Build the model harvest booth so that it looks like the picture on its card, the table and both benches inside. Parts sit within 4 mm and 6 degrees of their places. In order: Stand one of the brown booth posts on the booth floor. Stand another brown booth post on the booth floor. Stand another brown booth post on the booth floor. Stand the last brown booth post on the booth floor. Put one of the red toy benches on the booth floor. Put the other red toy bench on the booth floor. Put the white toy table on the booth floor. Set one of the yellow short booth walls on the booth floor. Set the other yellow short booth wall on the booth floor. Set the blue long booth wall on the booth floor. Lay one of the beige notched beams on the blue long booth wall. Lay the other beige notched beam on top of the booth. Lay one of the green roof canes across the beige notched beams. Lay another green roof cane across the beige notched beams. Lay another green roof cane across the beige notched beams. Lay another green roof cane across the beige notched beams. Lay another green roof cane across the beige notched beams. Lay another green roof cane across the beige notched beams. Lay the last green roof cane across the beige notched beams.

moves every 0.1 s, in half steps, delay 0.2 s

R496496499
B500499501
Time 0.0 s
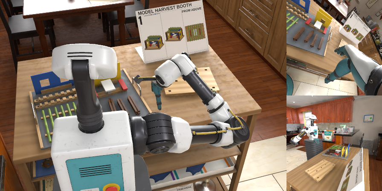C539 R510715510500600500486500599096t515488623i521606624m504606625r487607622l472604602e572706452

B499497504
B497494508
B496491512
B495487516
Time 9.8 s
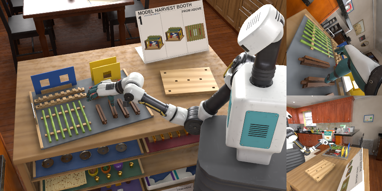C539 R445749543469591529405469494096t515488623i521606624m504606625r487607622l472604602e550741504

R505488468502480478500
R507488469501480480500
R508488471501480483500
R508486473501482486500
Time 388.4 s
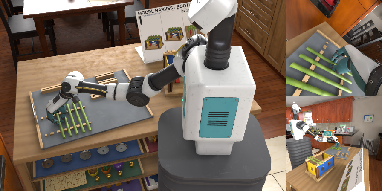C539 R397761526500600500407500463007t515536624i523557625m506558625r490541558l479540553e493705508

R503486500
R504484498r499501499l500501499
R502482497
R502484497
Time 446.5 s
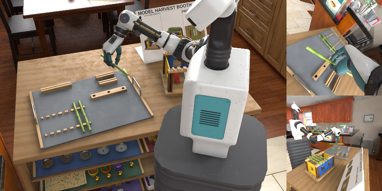C539 R468717581500600500419500441008t515535624i524558626m506557626r490542558l478541552e549688554

B500500433
B500500428
B500500426
B500500426
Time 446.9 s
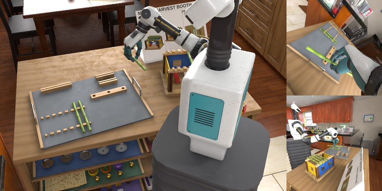C539 R493717592500600500411500455007t515535624i524558626m506557626r490542558l478541552e572688551

B500500430
B500500436
B500500443
B500500453
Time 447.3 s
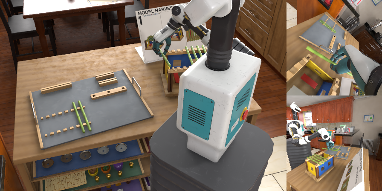C539 R528717600500600500403500476007t515535624i524558626m506557626r490542558l478541552e595688543

B500500466
B500500479
hold
hold
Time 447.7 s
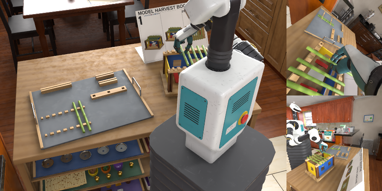C539 R549717601500600500401500488007t515535624i524557626m506557626r490542558l478541552e606688537

B500500500
R498498499
R498500496
R498504496
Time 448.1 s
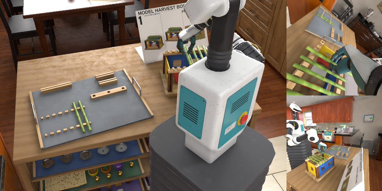C539 R549717601500600500401500489007t515535624i524557626m506557626r490542558l478541552e606688537

R497506498
R497508498
R495508496
R495508496
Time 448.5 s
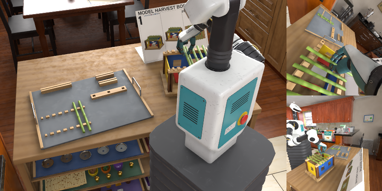C539 R549719601500600500401500489007t515535624i524557626m506557626r490542558l478541552e605689537

R497506498
R497506498
R497508498t501507499i499495498m500496498
R497508498
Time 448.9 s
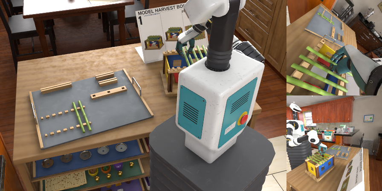C539 R548721601500600500401500489007t515535624i524557626m506557626r490542558l478541552e604690536

R497506498500502497500
R498506499
R498506499500500500500
R498506499
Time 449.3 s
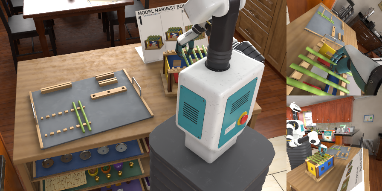C539 R548723601501600499401501490008t515534625i523557625m506557625r490542558l478541552e603691536

R500506497
R501504496
R499502494
R498500496
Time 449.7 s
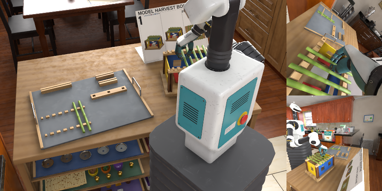C539 R548726601501600499401501490008t515534625i523557625m506557625r490542558l478541552e603692535

hold
hold
Rt500504499i500498500m500499500
R501498498t500501500i500500501m500499500
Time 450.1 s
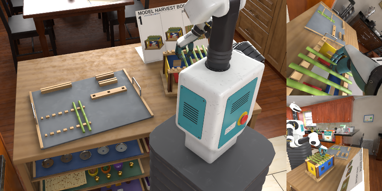C539 R548726601501600499401501490008t515534625i523557625m506557625r490542558l478541552e603692535

Rt500498500i500502500m500502500
Rt500496500i500504500m500504500
R500498497t500496500i500504499m500504500
Rm500503500r500500501l500500501
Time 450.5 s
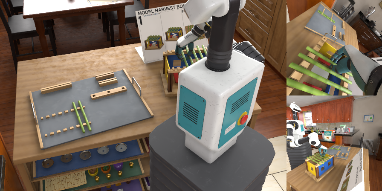C539 R548726601501600499401501490012t515532625i524559626m506559625r490542558l478541552e603692535

Rt500499500m500502500r500500502
Rl500500502
Rr500499501
R501494496r500499501l500499501
R501490496
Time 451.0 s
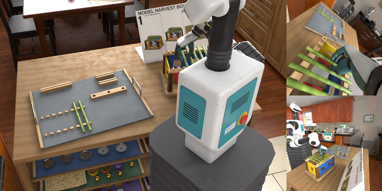C539 R548726601501600499401501490017t515530625i524562625m506562626r490542560l478541554e603692535

R500488497
R498484499l501500500
R498478496t500501500r500500502l501500502
R498472496l501499504
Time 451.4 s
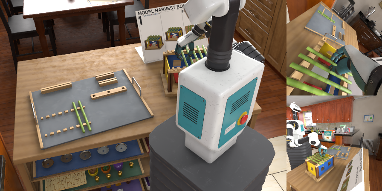C539 R548725601501600499401501490017t515530625i524562625m506562626r490541560l478540554e603691536

R498466496t500501499i500501500r500500502
R500464497r500500502
R500468497r500500502l500500502
R500476497r500500502
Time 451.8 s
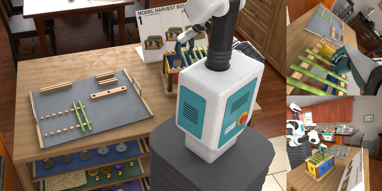C539 R548719601501600499401501490016t515531625i524562625m506562626r490541563l479539558e604689537

Rr500500502
hold
Rr500499501
hold
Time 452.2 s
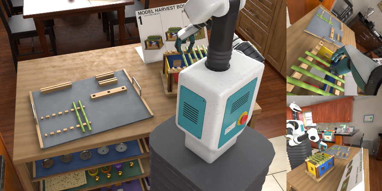C539 R548716601501600499401501490017t515531624i524562625m506562626r490541566l479539560e604688537

B500500503
B500500513
B500500527
Rt500501500 B500500541
B500500553
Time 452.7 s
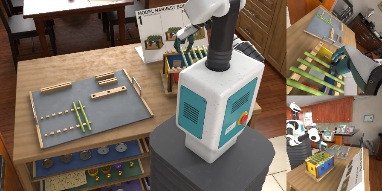C539 R541716601501600499401501486017t515531624i524562625m506562626r490540566l479539560e600688540

B500500562
B500500568
B500500571
B500500572
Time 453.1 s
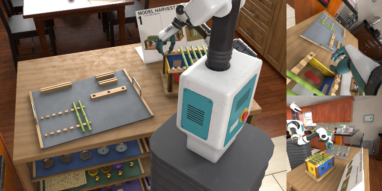C539 R512716597501600499405501468016t515532624i524562625m506562626r490540566l479539560e581688548

B500500570
B500500563
B500500555
B500500545
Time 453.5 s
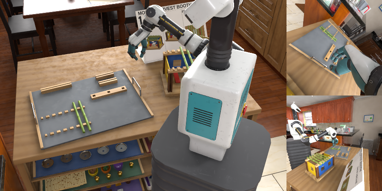C539 R483716588501600500413501451016t515532624i524562625m506562626r490540566l479539560e557688553

B500500531
B500500517
hold
hold
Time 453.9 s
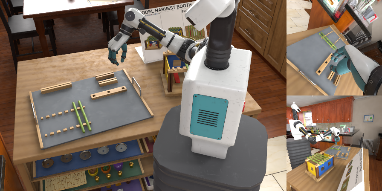C539 R465716579501600500420501440016t515532624i524563625m506562626r490540566l479539560e546688553

hold
hold
hold
R496500492t500499500i500501500m500501499
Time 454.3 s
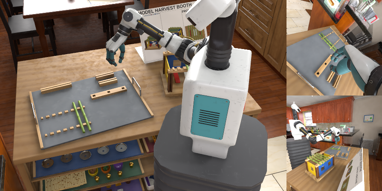C539 R465716579501600500420501440016t515532624i524563625m506562626r490540566l479539560e546688553

R488504486500502500500
R480510477500504500500m500501500
R471514469500504500500
R464520458500506500500
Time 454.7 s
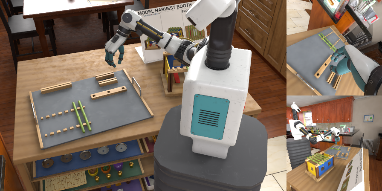C539 R462718576501600499419501442018t515531624i524563625m506563625r490540566l479539560e544690552

R456524452502508501500
R450528447502508501500
R447528445500508500500
R446528446500510500500
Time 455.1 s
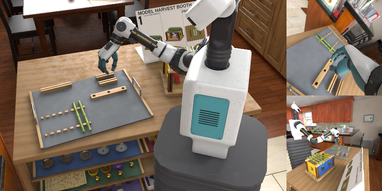C539 R453723568501600500416500446018t515531624i524563625m506564625r490540566l479539560e536698544

R447528448502510501500
R447526448502508501500
R446526446502508501500
R445528443502508501500
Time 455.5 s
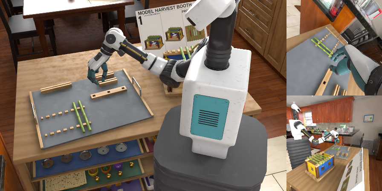C539 R441730557501600500413500451018t515531624i524563625m506564625r490540566l479539560e526705532

R448530443502508501500
R448530443502510501500
R450528444500510500500
R452528448500508500500
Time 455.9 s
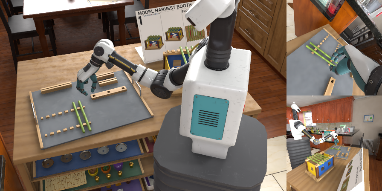C539 R429737545500600500410500457018t515531624i524563625m506564625r490540566l479539560e516708519

R457528455502506501500
R466530465502506501500
R476532476
R487534484
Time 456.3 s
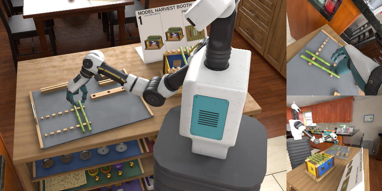C539 R420744536501600500407500462018t515531624i524563625m506564625r490540566l479539560e509708510

R493534489502502501500
R499528494
R501522496
R502514497
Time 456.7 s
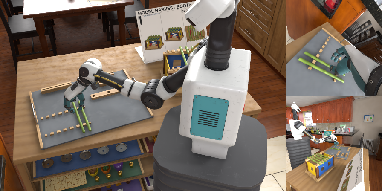C539 R418752534500600500407500463018t515531624i524563625m506564625r490540566l479539560e508708507

R501508498
R501502498
hold
hold
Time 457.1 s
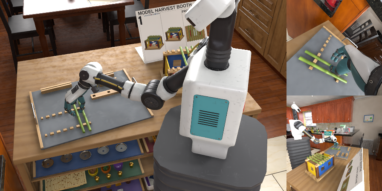C539 R418755534500600500407500463018t515531624i524563625m506564625r490540566l479539560e508708507

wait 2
R502500497
R502504497
R502506497499500502500
R504506495
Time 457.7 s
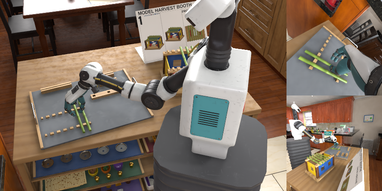C539 R418755534500600500407500463018t515531624i524563625m506564625r490540566l479539560e508708507

R504508495
R502508497
R501508498
R500508500
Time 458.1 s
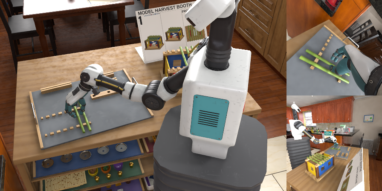C539 R418758534499600500407499463018t515531624i524563625m506564625r490540566l479539560e509709507

R501508498
R501506498
R502506497
R501504498
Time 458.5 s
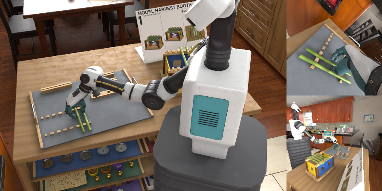C539 R418760534499600500407499463018t515531624i524563625m506564625r490540566l479539560e509709507

R501502498
hold
hold
hold
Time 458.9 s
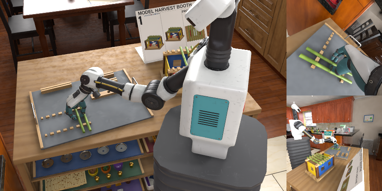C539 R418761534499600500407499463018t515531624i524563625m506564625r490540566l479539560e509709507

Rt500504500i500496500m500495500
R504498498
Rt500504500i500496500m500495500
Rt500504500i500496500m500495500
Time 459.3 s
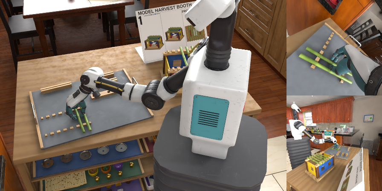C539 R418761534499600500407499463011t515534624i524560625m506560625r490540566l479539560e509709507

R501500498t500504500i500496500m500499500
Rt500501500i500499500m500499499
Rt500504498i499499499m500497498
Rt501508497i499497499m499495498r500500497l500500497
Rt501509497i499496498m499494498l501500497
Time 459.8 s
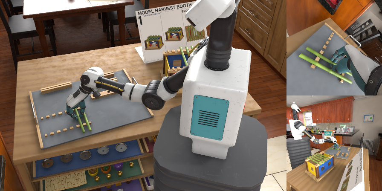C539 R418761534499600500407499463008t515536624i523558625m507558625r490540565l479539559e509709507

Rr500500497
Rr500500497l501501498
R502498497l500500498
Rr500500497l500500498
R501496498r500500497l500500498
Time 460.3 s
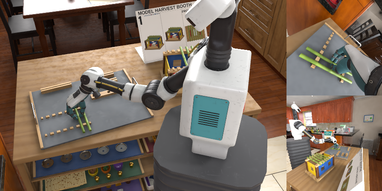C539 R418761534499600500407499463007t515536624i523558625m506558625r490540562l479540556e509709507

hold
R501494498r500501497l500501498
R502490497
R502486497
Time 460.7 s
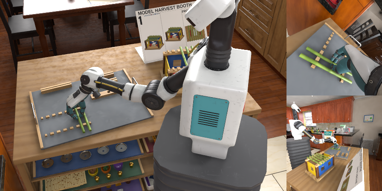C539 R418761534499600500407499463007t515536624i523558625m506558625r490540559l479540553e509709507

R501486498r500501499l500501499
R500486497
R494490495t500499500i500500501m500499499r500502500
R488494493t500499501r500501501l500500501
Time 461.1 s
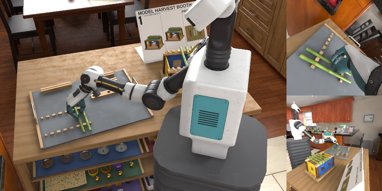C539 R418759534499600500407499463000t516543622i523555624m506555624r490541557l478541552e509709507

R485496490t500500501m501500500
R506496499t500503500i500498500m500498500
Rt500505498i500497499r499501499l500500499
Rt500504498m500497499
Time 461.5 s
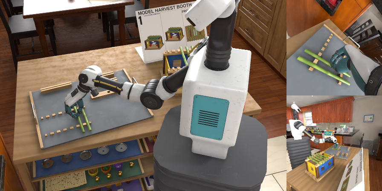C539 R416758533499600500407499463000t516541623i523555625m506554624r490542558l478541552e507708507

Rt500504499i500497499
Rr500500499
Rt499488502i501509501m500510502r500498506l501498506
Ri501509501
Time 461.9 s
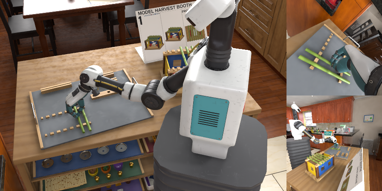C539 R417759534499600500407499463000t516544622i524553624m506552623r490543557l478541551e508708507

Ri500507501
Rr500500502
Rm500501500r500500502l500500502
R501498496
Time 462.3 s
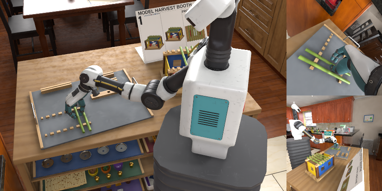C539 R417759534499600500407499463015t515532624i524562625m506562625r490541563l479539558e508708507

R501500496r500500502l500500502
R502504497
R504506498r500499501
R504506498
Rr500499501
